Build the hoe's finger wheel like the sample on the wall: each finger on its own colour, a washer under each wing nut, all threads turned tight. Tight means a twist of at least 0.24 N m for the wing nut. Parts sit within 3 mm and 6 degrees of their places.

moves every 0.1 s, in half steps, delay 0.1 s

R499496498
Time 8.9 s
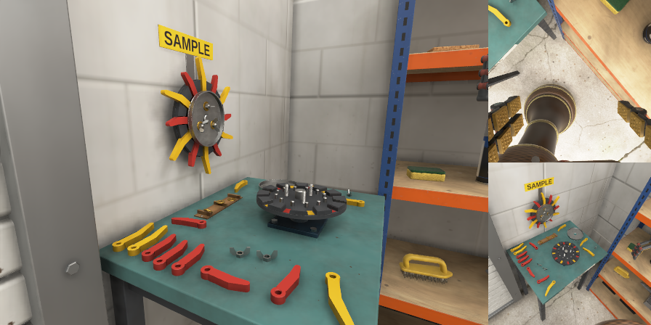C512 R640495393500600501593500537132e634350321

B501499503
B503497511
B505495523
R499498498 B507492535
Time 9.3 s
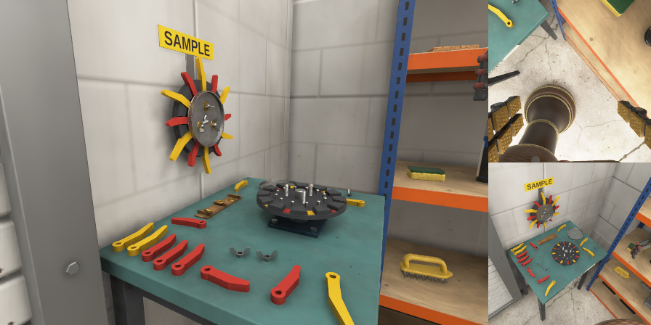C512 R636495395500600501592500540132e633351323

B510489546
B513487555
B515486563
B517485570
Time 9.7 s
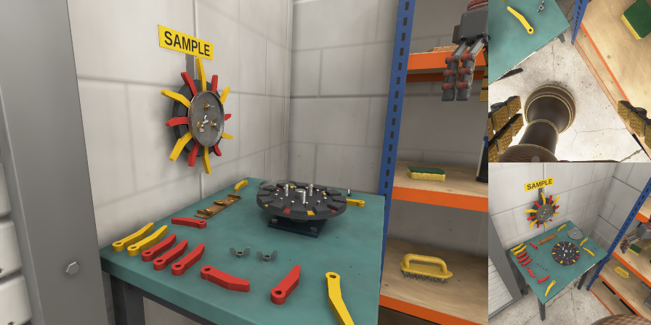C512 R614495401500600501583500556132e625351329

B518483575
B518482578
B518482580
B519483580
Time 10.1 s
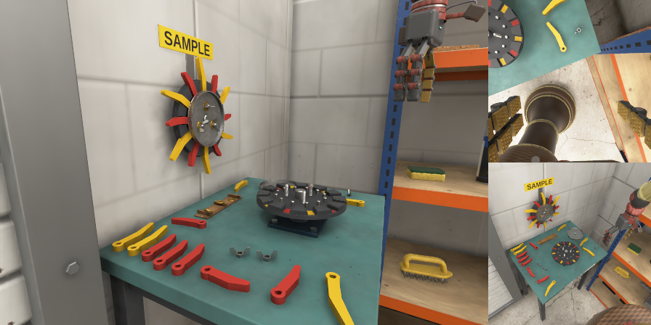C512 R589495404500600501570500571132e613351335

B519483577
B517484573
B516485568
B514486561
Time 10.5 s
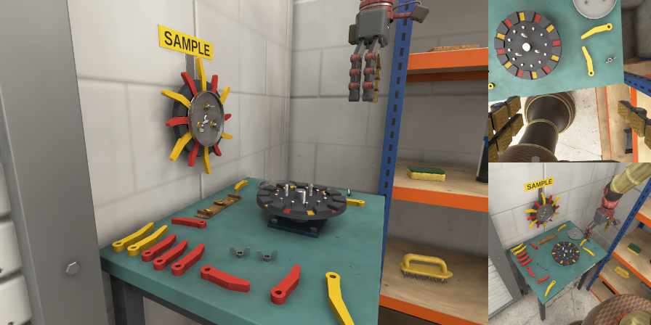C512 R561495400500600500553500585132e600350339

B512488552
B509490542
B507493531
B505496519
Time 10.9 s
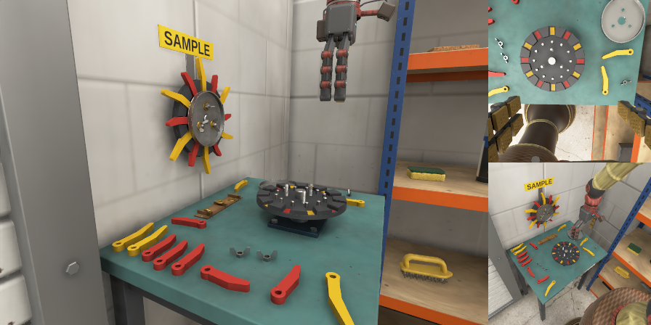C512 R546495395500600501541500591132e593350339

B502498508
hold
hold
hold
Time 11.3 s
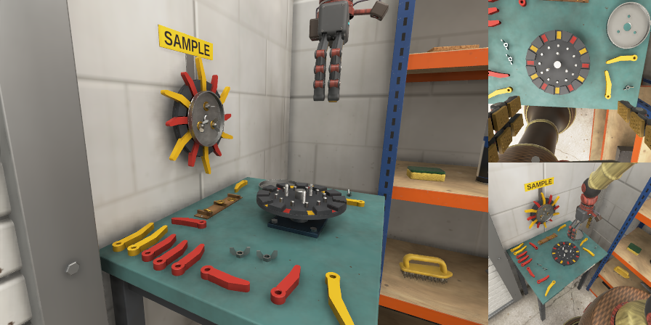C512 R545495394500600501540500592132e592350339

hold
hold
R495496498500500500460
R483496495500500500460
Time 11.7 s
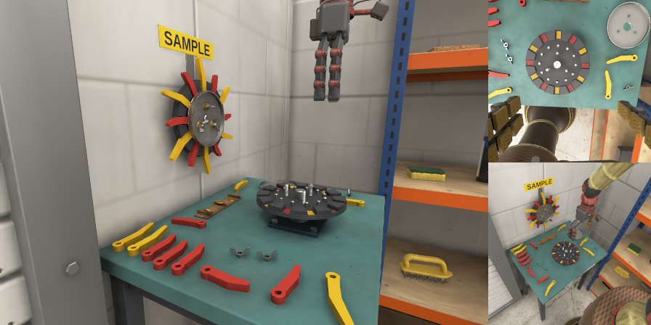C512 R544495395500600500540500592132e592351340

R459496493501500502460
R431498490503498503500
R405498489503498503460
R389502486502498506460
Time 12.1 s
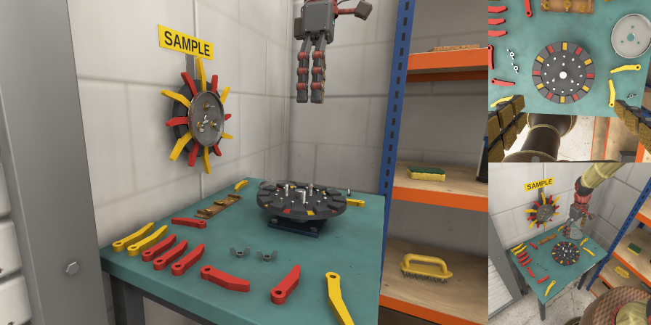C512 R530495393499600502539499592117e585353340

R381516486502498506460
R381538486502498506460
R377570488502498506460
R376596490503498508460
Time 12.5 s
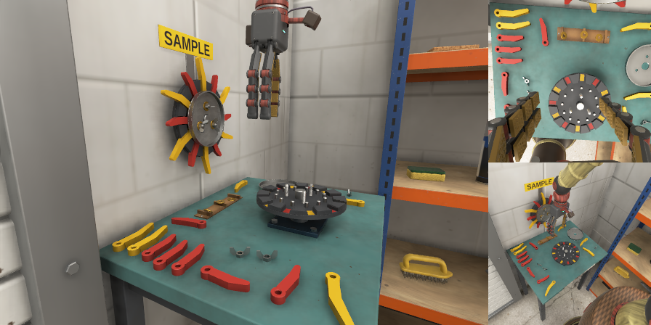C512 R504504391496600503538499592080e569364342

R374614491503498508460
R377616492505498507460
R394604493505498507461
R413584494503498508500
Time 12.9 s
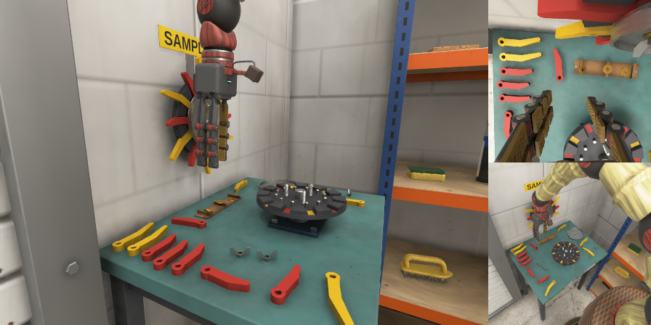C512 R475530389493600505537498593039e548387346

R446550498
R474524498
R494504500
hold
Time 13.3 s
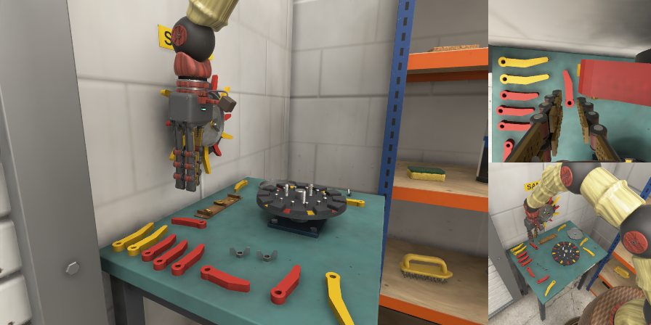C512 R469535389491600505536499593023e543396346

R503498501
hold
R502500499
R504508499e492520503
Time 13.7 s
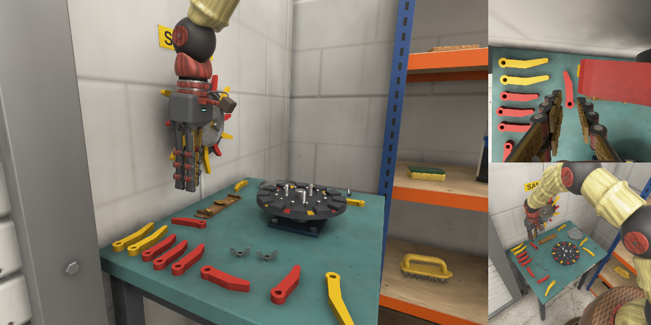C512 R469536389491599505536499593023e543396347

R504522499e492536503
R504538499e491552503
R502544499e491556503
R501532502e492548503
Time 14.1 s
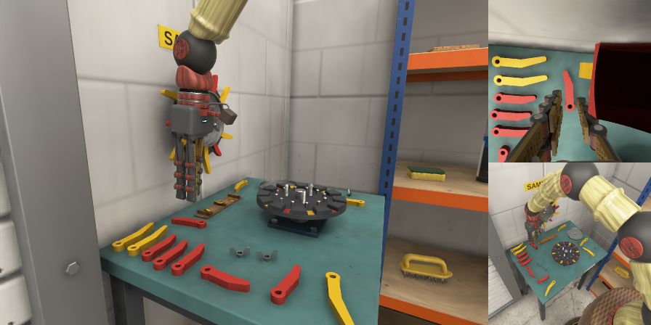C512 R469544389491599505536499593023e542403347

R501526502e494544502
R504526499e496542501
R504526499e494544502
R502516499e497538499
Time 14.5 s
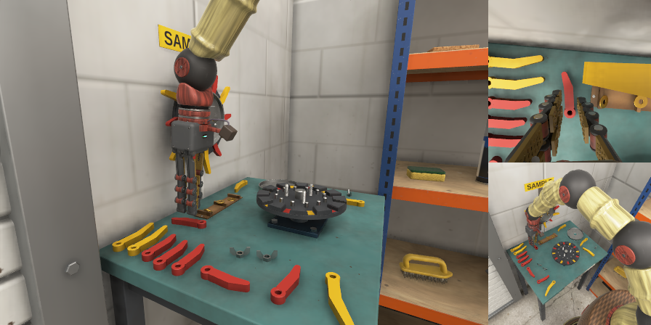C512 R469550389491599505536499593023e543410347

hold
hold
hold
hold
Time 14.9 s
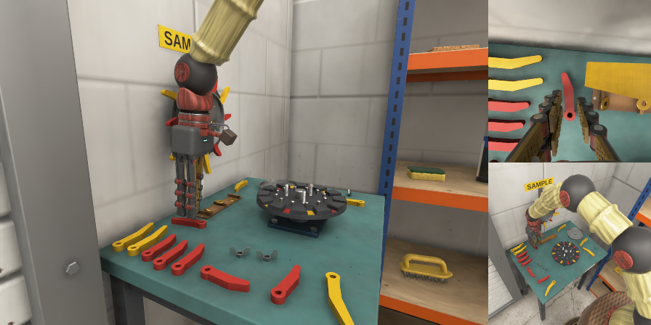C512 R469551389491599505536499593023e543411346

hold
R502502499499498503500
R502508499
R503516501497500503500
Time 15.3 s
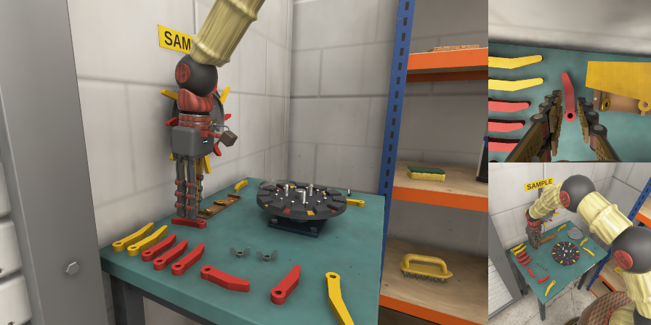C512 R469552389490599504536499593023e543412347

R499522503497500503500
R498520501
R500510500498500501488
R501502497
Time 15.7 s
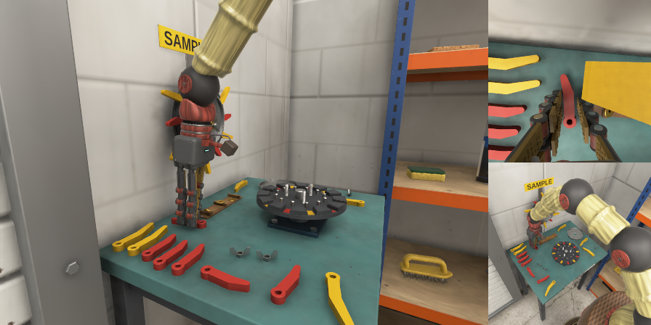C512 R469557389489599502536502593023e542415348

R502498499501500502500
hold
hold
R502496499
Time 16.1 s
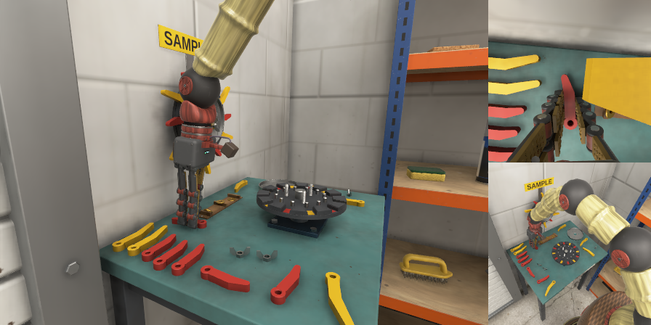C512 R469557389488599503536502593016e542415348

hold
R502496499500500500493
R504494499500498500500
R511484496500494500504
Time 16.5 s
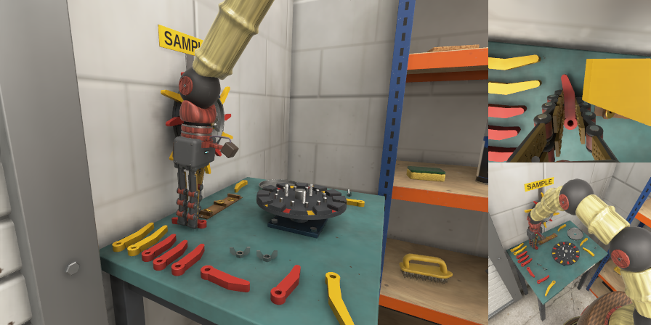C512 R469557389488599503535502594016e543415348

R525472493499484498500
R554446485501460497500
R587424476501436496500
R613414467501416496500
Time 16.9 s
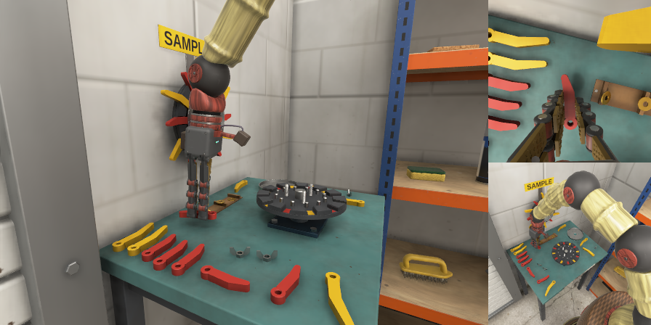C512 R482545385489599500501500600016e550403347

R627424462499402496500
R629452462497396497500
R625478463497398497500
R612496467497408497500
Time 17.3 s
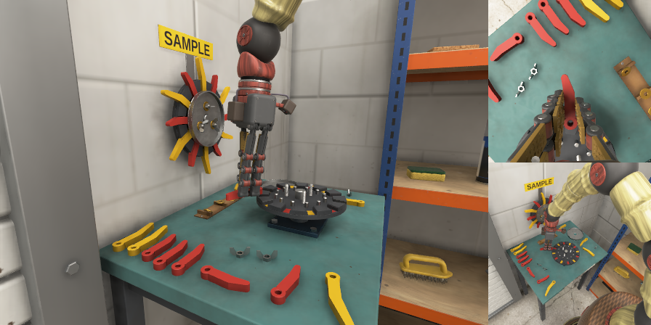C512 R506536378492600494440500580016e565387343

R592500472497422499500
R563504480497448499500
R534506488497472499500
R513504495
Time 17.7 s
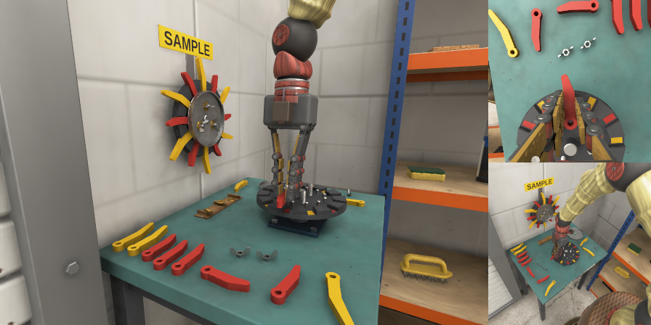C512 R520537374496599490413501549016e570384343

R504500499500496500500
hold
hold
hold
